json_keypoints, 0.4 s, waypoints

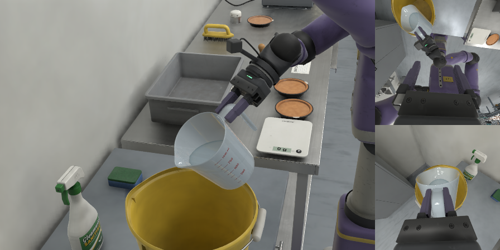R 326 170 455, 54 65 -53, 77 -64 0, 22. L 320 77 702, 0 0 -100, 0 -100 0, 68. Camera 139 945 942, 28 -79 -54, -95 -29 -6
{"right": {"points": [260.4, 91.6, 518.5, 309.6, 183.0, 454.7, 341.7, 156.2, 454.8]}, "left": {"points": [319.9, 76.7, 821.6, 319.7, 32.8, 701.6, 319.7, 120.8, 701.6]}}

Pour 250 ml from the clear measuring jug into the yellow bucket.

{"right": {"points": [259.9, 91.1, 519.4, 317.5, 175.8, 456.2, 333.1, 162.8, 456.2]}, "left": {"points": [319.9, 76.6, 821.6, 319.7, 32.6, 701.6, 319.6, 120.6, 701.6]}}
